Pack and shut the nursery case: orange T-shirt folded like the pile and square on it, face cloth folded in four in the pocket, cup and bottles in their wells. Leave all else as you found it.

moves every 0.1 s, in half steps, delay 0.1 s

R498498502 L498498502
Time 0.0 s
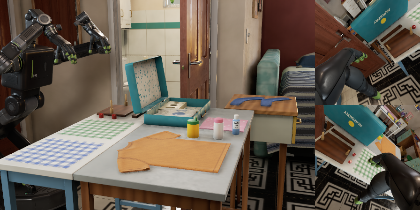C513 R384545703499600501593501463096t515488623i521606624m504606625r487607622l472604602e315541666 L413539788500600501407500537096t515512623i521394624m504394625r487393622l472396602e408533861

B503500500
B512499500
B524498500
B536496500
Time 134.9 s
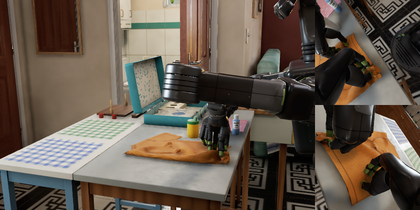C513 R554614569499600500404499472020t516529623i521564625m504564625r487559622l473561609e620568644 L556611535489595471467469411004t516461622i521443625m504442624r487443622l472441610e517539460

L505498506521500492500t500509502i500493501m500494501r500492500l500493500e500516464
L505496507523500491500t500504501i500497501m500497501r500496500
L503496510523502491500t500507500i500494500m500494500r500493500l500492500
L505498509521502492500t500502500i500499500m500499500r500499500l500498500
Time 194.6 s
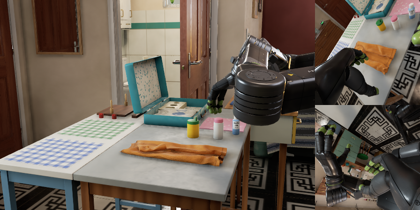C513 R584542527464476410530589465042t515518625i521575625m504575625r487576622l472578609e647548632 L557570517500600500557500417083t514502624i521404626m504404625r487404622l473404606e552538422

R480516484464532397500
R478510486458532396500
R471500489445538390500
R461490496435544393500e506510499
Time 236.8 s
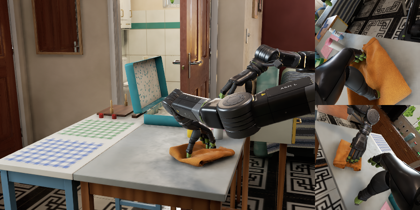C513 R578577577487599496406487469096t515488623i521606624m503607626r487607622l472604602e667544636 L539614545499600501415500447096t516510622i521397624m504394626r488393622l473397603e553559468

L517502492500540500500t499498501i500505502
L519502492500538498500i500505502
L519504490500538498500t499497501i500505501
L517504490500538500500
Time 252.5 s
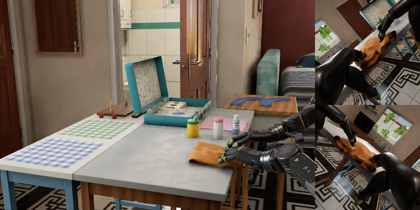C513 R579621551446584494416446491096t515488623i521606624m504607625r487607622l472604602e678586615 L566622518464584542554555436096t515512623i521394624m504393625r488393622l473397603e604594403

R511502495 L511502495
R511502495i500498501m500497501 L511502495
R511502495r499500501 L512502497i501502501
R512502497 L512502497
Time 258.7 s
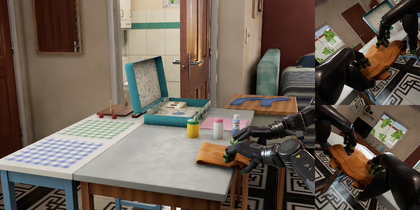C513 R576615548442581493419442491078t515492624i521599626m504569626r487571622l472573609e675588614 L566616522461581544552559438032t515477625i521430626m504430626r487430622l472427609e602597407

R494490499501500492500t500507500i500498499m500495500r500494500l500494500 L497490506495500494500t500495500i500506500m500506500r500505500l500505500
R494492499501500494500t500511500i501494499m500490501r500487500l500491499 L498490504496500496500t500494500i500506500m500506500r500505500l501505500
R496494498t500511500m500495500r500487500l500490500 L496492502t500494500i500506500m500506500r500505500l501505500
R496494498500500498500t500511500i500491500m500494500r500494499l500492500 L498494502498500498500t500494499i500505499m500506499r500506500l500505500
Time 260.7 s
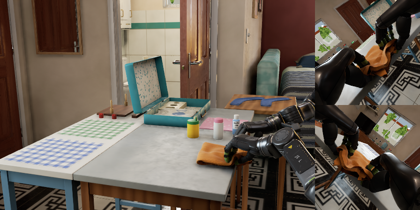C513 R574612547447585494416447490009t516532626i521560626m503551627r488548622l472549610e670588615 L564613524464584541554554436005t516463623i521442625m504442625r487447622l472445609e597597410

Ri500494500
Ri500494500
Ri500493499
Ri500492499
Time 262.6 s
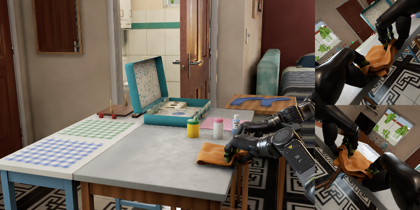C513 R574612547447585494416447490005t515532626i521553626m504551628r488548622l472549610e670588615 L565613524464584541554554436005t516463623i521442625m504442625r487447622l472445609e597597410

R496486502 L496482500498500498500
R496484502500500496500 L496480502498500496500e477492507
R494480501 L494478503498500496500
R492476501498502496500 L494474501498500496500
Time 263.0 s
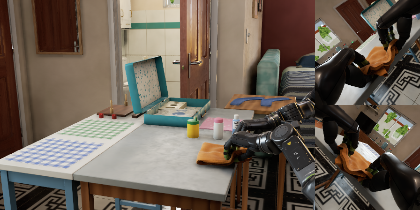C513 R573610547449585493415448490005t515532626i520553626m504551628r488548622l472549610e668587616 L564610524465585540555553435005t516463623i521442625m504443625r487447622l472445609e595596411

R490474503497502492500e473486511 L492472503497500494500
R489470505497500490500 L489468505497500490500
R485466508497500488500 L483464508496500486500
R479462508494500485500 L477460509494500485500
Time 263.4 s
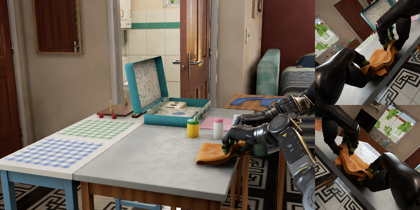C513 R572605548452588492413452492005t515532626i520553626m504551628r488548622l472549610e663584618 L563605525469587539557549434005t516463623i521442625m504443625r487447622l472445609e590594413

R473458509492500483500 L473458509492500483500
R471458511492500483500 L473460509492500483500
R471458511494500483500 L471460511494500483500
R471462513494500483500 L469462512494500483500
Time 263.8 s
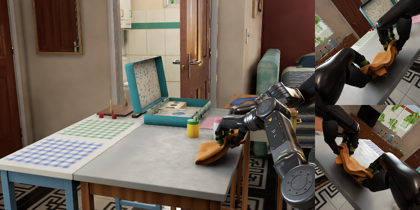C513 R567597550464592488407463494005t515532626i520552626m504550628r488548622l472549610e652578621 L558596527481592534563538432005t516463623i521442625m504443625r487447622l472445609e577588421

R469462514492500481500 L467462514492500483500
R466466516492500481500m501493496 L466464516492500481500l500501500
R461466514492500481500 L462466516492500481500e454464534
R459468513494500483500 L462466516494500483500
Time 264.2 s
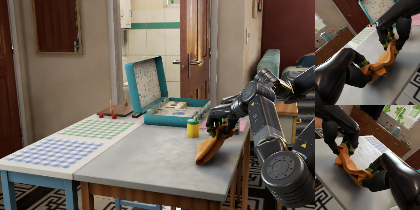C513 R560590553476596483403475496005t515532626i520552626m504550627r488548622l472549610e643572622 L551589530493595529567526430005t516463623i521442625m504443625r487447622l472445609e568582428

R459466511494500483500e452466500 L461464514494500483500
R463464510494500485500 L463462514494500485500
R469460512494500487500 L467458512494500487500
R475458511495500489500 L473458509495500489500
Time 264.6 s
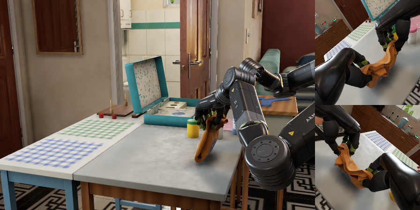C513 R553583555488597478401487496005t515532626i520552626m504550627r488548622l472549610e634565622 L544583533504597525569515429005t516463623i521442625m504443625r487447622l472446609e561576434

R477454511495500489500i500491497 L477454509497500488500
R479450510497500490500 L479454508497500490500
R481448510497500492500 L481450506497500492500
R485450506497500494500 L485450506497500494500
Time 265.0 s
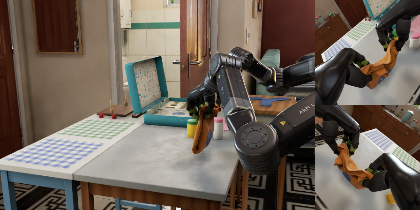C513 R548574557495597475400494497005t515532626i521552626m504550627r488548622l472549610e628560621 L539574535512597522570508429005t516463623i521443625m504443625r487447622l472446609e556569440

R489452505 L488452503
R490452503 L490454503
R492454503 L492454503
R494454503 L494452503
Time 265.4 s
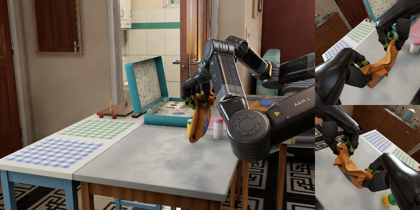C513 R545565559497597474400496497005t515532626i521552626m504550627r488548622l472549610e623555620 L536565536514597521570505429005t516463623i521443625m504443625r487447622l472446609e553564444

R494454503 L496454502
R494454503 L496458502
R496456498 L496460502
R496460498 L498460502
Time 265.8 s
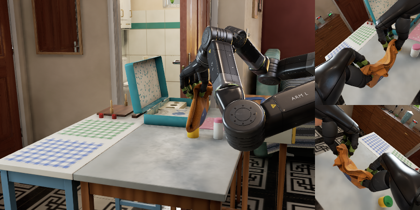C513 R544556559497597474400496497005t515532626i521552626m504550627r488548622l472549610e620550619 L535556537514597521570505429005t515463623i521443625m504443625r487447622l472446609e551558447

R498464498 L498462500t501492498
R500468500 L500466500
R500478500 L500478500
Li500506498m500503499r500501500
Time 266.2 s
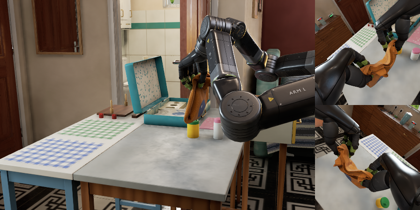C513 R543550559497597474400496497005t515532626i521552626m504550627r488548622l472549610e618547618 L534549537514597521570506429005t516463623i521443625m504443625r487447622l472446609e550554449

Lt500491497
hold
hold
hold
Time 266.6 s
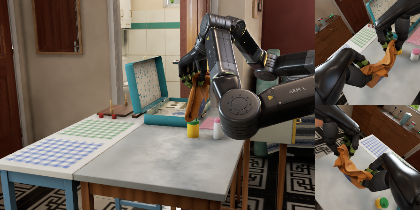C513 R543549559497597474400496497005t515532626i521552626m504550627r488548622l472549610e618547618 L534549537514597521570505429005t516463624i521443625m504443625r487447622l472446609e550554449

L502496498
R506496497 L504496496
hold
L504498498
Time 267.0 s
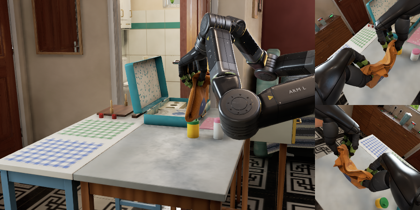C513 R543549559497597474400496497005t515532626i521552626m504550627r488548622l472549610e618547618 L534549537514597521570505429005t516463624i521443625m504443625r487447622l472446609e550554449

hold
hold
hold
B500499500
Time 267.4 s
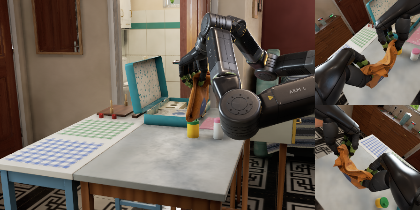C513 R543549559497597474400496497005t515532626i521552626m504550627r488548622l472549610e618547618 L535549537514597521570505429005t516463624i521443625m504443625r487447622l472446609e550554449

B502494500
B505486500
B508477500
B510468500
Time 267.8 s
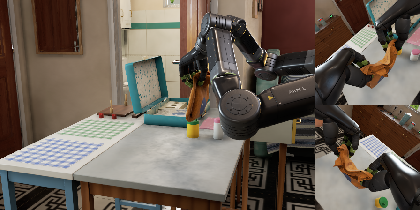C513 R543549562497597475400496497005t515532626i521552626m504550627r488548622l472549610e618547624 L535549539514597522570506429005t516463624i521443625m504443625r487447622l472446609e550554454

B513460500
B515452500
B517446500
B519441500
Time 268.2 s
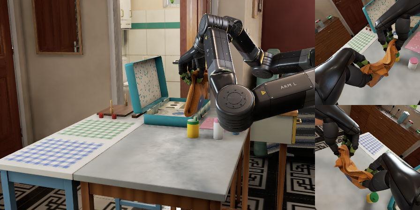C513 R544549581497597474400496497005t515532626i521552626m504550627r488548622l472549610e619547643 L535549558514597521570506429005t516463624i521443625m504443625r487447622l472446609e551554474

B521437500
B521434500
B522430500
B522431500
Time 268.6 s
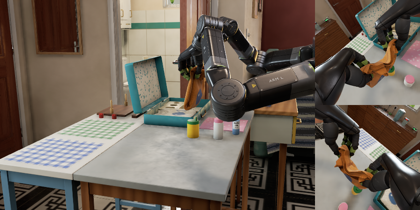C513 R545549608497597474400496497005t515532626i521552626m504550627r488548622l472549610e620547671 L537549586514597521570505429005t516463624i521443625m504443625r487447622l472446609e552554502

B523430500
B521433500
B521436500
B519441500
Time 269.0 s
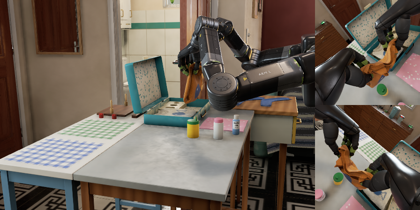C513 R547549639497597474400496497005t515532626i521552626m504550627r488548622l472549610e622547701 L538549616514597521570505429005t516463624i521443625m504443625r487447622l472446609e554554532

B518445500
B515451500
B513458500
B511466500
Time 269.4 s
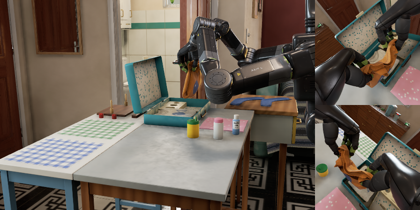C513 R548549662497597474400496497005t515532626i521552626m504550627r488548622l472549610e623547722 L539549639514597521570505429005t516463624i521443625m504443625r487447622l472446609e555554553

B509474500
B505484500
B502493500
hold
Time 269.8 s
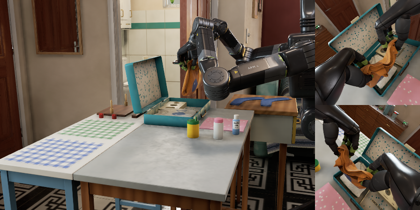C513 R548549672497596474400496497005t515532626i521552626m504550627r488548622l472549610e623547730 L540549649514597521570505429005t516463624i521443625m504443625r487447622l472446609e555554561

hold
hold
hold
hold
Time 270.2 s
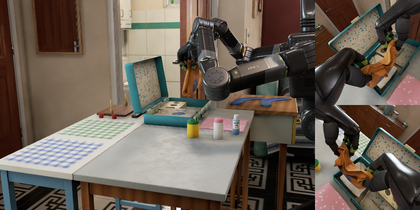C513 R549549671497597474400496497005t515532626i521552626m504550627r488548622l472549610e623547730 L540549649514597521570506429005t516463624i521443625m504443625r487447622l472446609e555554561

hold
hold
hold
R504502500 L504504498
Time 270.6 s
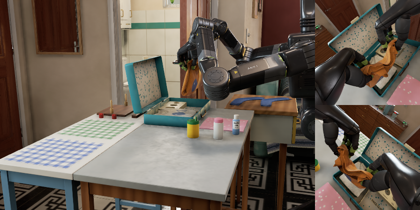C513 R549549672497597474400496497005t515532626i521552626m504550627r488548622l472549610e623547731 L540549649514597521570505429005t516463624i521443625m504443625r487447622l472446609e555554561

R508508501500500498500 L506510499500500498500
R510512501 L508516499
R510514501500500498500 L508518501500500498500
R510516501500500498500 L508520499500500498500
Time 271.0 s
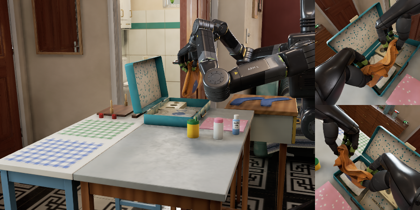C513 R550551672498597474400497497005t515532626i521552626m504550627r488548622l472549610e624548731 L540551649515597521570505429005t516463624i521443625m504443625r487447622l472446609e555556561

R512518501 L508520499498500496500
R510518501498500496500 L510522499
R508520501 L510524501500500496500
R506518501498500496500 L508522501500500496500
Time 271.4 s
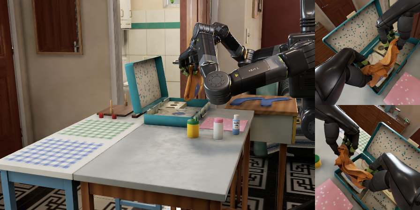C513 R551555672499596473400498497005t515532626i521552626m504550627r488548622l472549610e626550732 L542556649517597520570503429005t516463624i521443625m504443625r487447622l472446609e556558560

R506518501 L506522499
R506516503500500496500 L506520499500500498500
R506516503 L504520500500500498500
R506514501500500498500 L506516501498500498500
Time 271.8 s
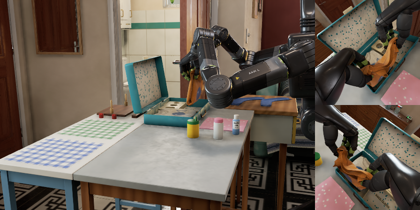C513 R553559673502596472400501497005t515532626i521552626m504550627r488548622l472549610e628553733 L543561650519596520570501429005t516463624i521443625m504443625r487447622l472446609e558562559

R504512500500500498500 L506514501498500498500
L506508501
hold
R502498498
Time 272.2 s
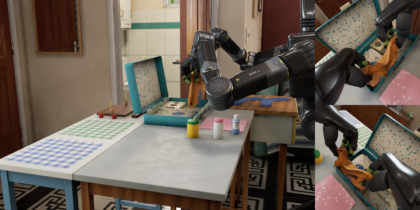C513 R553562673503596472400502497005t515532626i521552626m504550627r488548622l472549610e629553733 L544564650520596519570499429005t516463624i521443625m504443625r487447622l472446609e558563560

hold
hold
R500502502 L500504500500500498500
R498508504500500498500 L500510502
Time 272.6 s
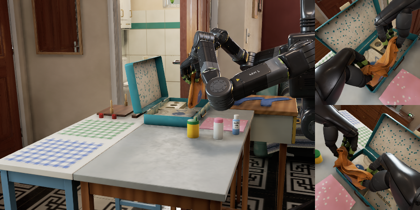C513 R553562673503596472400502497005t515532626i521552626m504550627r488548622l472549610e629554733 L544564650520596519570499429005t516463624i521443625m504443625r487447622l472446609e558563560

R497514506 L500516504500500498500
R497516506498500498500 L498516504500500498500
R495516507498500496500 L496518502500498496500
R493516507 L494516503
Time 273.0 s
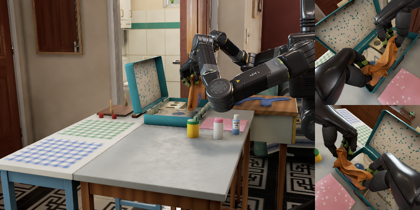C513 R552565674504596471400503497005t515532626i521552626m504550627r488548622l472549610e630555733 L544567651522596519570498429005t516463624i521443625m504443625r487447622l472446609e559565560

R491516505500500496500 L490514503498500496500
R489516505498500496500 L485512506498500496500
R481514506497500494500 L479512508497500494500
R475516509497500494500 L475512509497500494500
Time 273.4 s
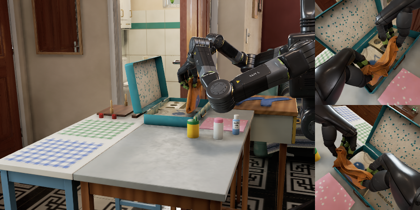C513 R550569676507595470400506496004t515532626i521552626m504550627r488548622l472549610e630556732 L541571652525595517571495430005t516463624i521443625m504443625r487447622l472446609e559566561

R469514510497500494500 L471512509497500494500
R465514510497500494500 L467512510497500494500
R463514510499500494500 L467514512497500494500
R465514510499500494500 L467516512499500494500
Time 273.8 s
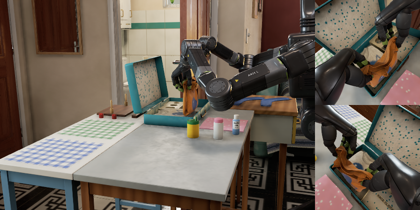C513 R542572678512594468401512496004t515532626i521552626m504550627r488548622l472549610e625556729 L534574655530594515570489430005t516463624i521443625m504443625r487447622l472446609e559564565

R467516512499500494500 L469518510499500494500
R467518514497500494500 L467518510498500496500
R467520514 L467518510498500496500
R465522514498502496500 L465520510498500496500
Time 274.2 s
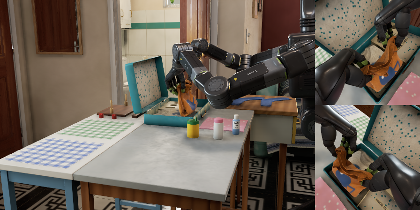C513 R535576681516593466401516496004t515532626i521552626m504550627r488548622l472549610e620556725 L527578657534593514569485429005t516463624i521443625m504443625r487448622l472446609e558563569

R465524512500502496500 L465520508500500496500
R467524510500500496500 L465520508500500496500
R469524510500500496500 L467522508498498496500
R471526509498500496500 L471524509498498496500
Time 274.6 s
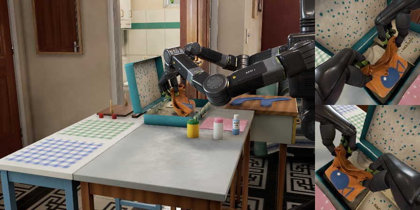C513 R528582684519592465402519496004t515532626i521552626m504550627r488548622l472549610e616556721 L520583659537592513569482430005t516463624i521443625m504443625r487448622l472446609e558561574

R473526509498500496500 L475526509498500496500
R475526509500500496500 L477524509
R477524507 L479522508500500498500
R476526505500500498500 L481524506500500498500
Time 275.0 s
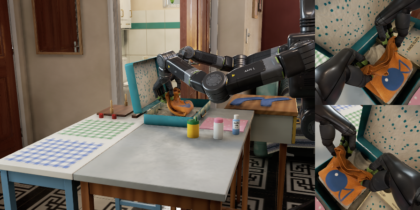C513 R523587685522591464402522495004t515532626i521552626m504550627r488548622l472549610e613556717 L515588661539591512568480430005t516463624i521443625m504443625r487448622l472446609e558560577

R481524506 L482522504500500498500
R485522506500500498500 L482520504
R487518506 L487516506500500498500
R488516503500500498500 L491516505
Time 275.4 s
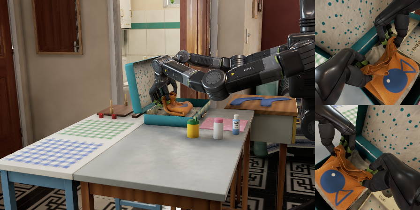C513 R518593687523590464403523495004t515532626i521552626m504550627r488548622l472549610e609556712 L511593662541590511568478430005t516463624i521443625m504443625r487448622l472446609e559558583

R490514501 L493514505
R490512499 L492512503498498500500
R492512499 L492510503
R494510501 L494508503500500500500
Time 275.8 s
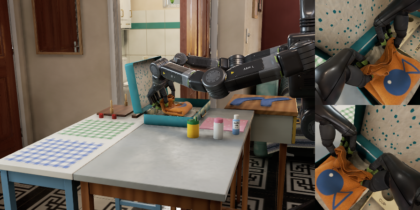C513 R516596687524590464403524495004t515532626i521552626m504550627r488548622l472549610e606555709 L509596664542590511568477431005t516463624i521443625m504443625r487448622l472446609e559557586

hold
hold
R502498500500500500500
hold
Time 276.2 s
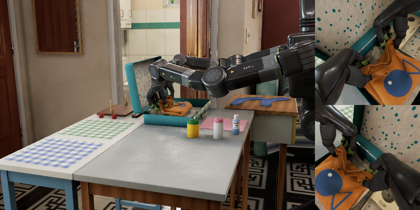C513 R516597687524590464403524495004t515532626i521552626m504550627r488548622l472549610e606555708 L508597664542590511568477430005t516463624i521443625m504443625r487448622l472446609e560557587

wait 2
L502498498
R504496498 L504498498
R506494497 L507498495
R508494497500502500500 L511496495
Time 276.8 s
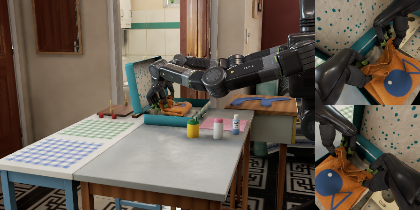C513 R516597687524590464403524495004t515532626i521552626m504550627r488548622l472549610e606555708 L509597664542590511568477430005t516463624i521443625m504443625r487448622l472446609e560557586

R510494499 L513496494
R512494497 L514496496
R512494497 L513498494
R510498497500500498500 L513498494
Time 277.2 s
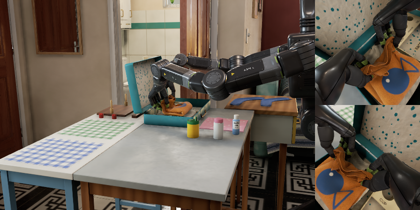C513 R517596687524590463403524496004t515532626i521552626m504550627r488548622l472549610e608556710 L511597663542590511568477430005t516463624i521443625m504443625r487448622l472446609e560560584

R510500497 L511498495498500498500
R510502497500500498500 L512498497
R508502499500500498500 L510500497500500498500
R506500499 L508500497500500498500
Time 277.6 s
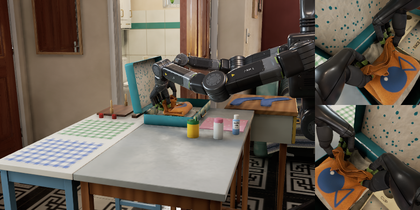C513 R519597687525590463403525496004t515532626i521552626m504550627r488548622l472549610e608557711 L513597662542590510568476431005t516463624i521443625m504443625r487448622l472446609e560561582

R504498498
R504498498
hold
L502498500
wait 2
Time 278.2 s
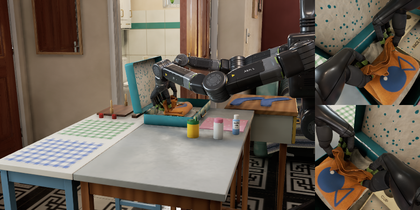C513 R519597687525589463403526496004t515532626i521552626m504550627r488548622l472549610e609557711 L513597662543590510568475431005t516463624i521443625m504443625r487448622l472446609e560561583

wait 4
R498504498 L496504502
R494510501 L491508507
R492510501 L487508510
R492508501 L489506507
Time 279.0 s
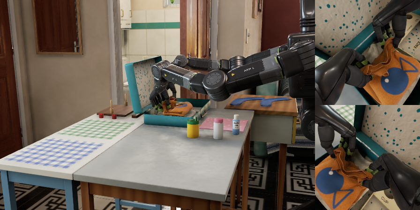C513 R518598687525589463403526496004t515532626i521552626m504550627r488547622l472549610e607557710 L511599664543590510568475431005t516463624i521443625m504443625r487448622l472446609e560559586

R494506501 L493504505
R494502501500498500500 L494502501
Rt500515496i499495498m500497498r499502500l500502500 L496498498t500493498i499505499m500502499r500499500l500499500
R498496500t500511497i499499499m500501498r499505500l500504500 L496498498t499500500i499500500m500498500r500494500l500494500
